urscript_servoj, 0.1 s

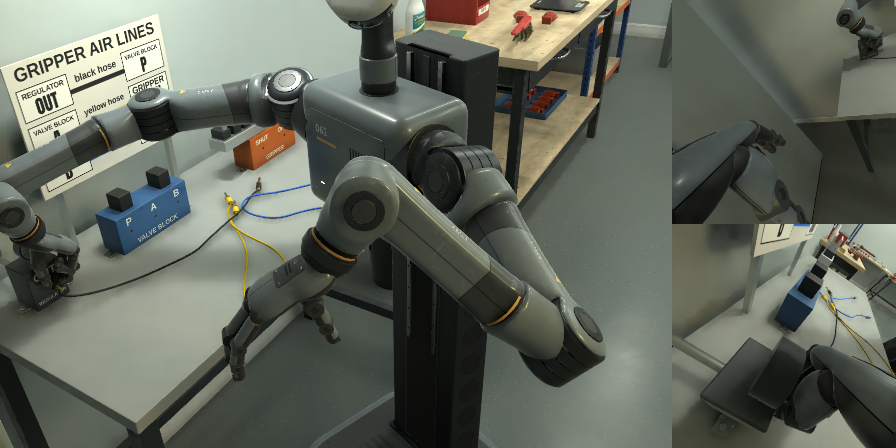R joints 68 59 -72 52 -97 102 -10, 598 -397 910, 26 -2 -97, -93 -28 -24, 7, tips 14 34 123, 24 57 125, 6 58 124, -14 43 56. L joints 14 62 21 136 80 -99 18, 457 299 1138, 0 1 -100, -91 42 0, 96, tips 17 13 122, 29 -106 123, 6 -107 125, -18 -107 121. Torso joints 654. Base. Camera 744 840 1687, -48 -70 -53, -80 60 -6
servoj([1.1871, 1.0364, -1.2491, 0.8995, -1.6846, 1.7838, -0.1661]) # right
rq_move(236) # right
set_thumb([0.014, 0.034, 0.123]) # right
set_index([0.024, 0.057, 0.125]) # right
set_middle([0.006, 0.058, 0.124]) # right
set_ring([-0.014, 0.043, 0.056]) # right
servoj([0.2504, 1.0822, 0.3653, 2.3674, 1.3944, -1.7334, 0.3165]) # left
rq_move(0) # left
set_thumb([0.017, 0.013, 0.122]) # left
set_index([0.029, -0.106, 0.123]) # left
set_middle([0.006, -0.107, 0.125]) # left
set_ring([-0.018, -0.107, 0.121]) # left
set_torso([0.654])
set_base([0.000, 0.000, 0.0000])

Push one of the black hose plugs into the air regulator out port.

servoj([1.1845, 1.0333, -1.2493, 0.9079, -1.6839, 1.7818, -0.1568]) # right
rq_move(255) # right
set_thumb([0.014, 0.033, 0.123]) # right
set_index([0.024, 0.058, 0.125]) # right
set_ring([-0.013, 0.043, 0.056]) # right
servoj([0.2493, 1.0816, 0.3658, 2.3659, 1.3941, -1.7329, 0.3144]) # left
set_base([0.000, 0.000, -0.0001])
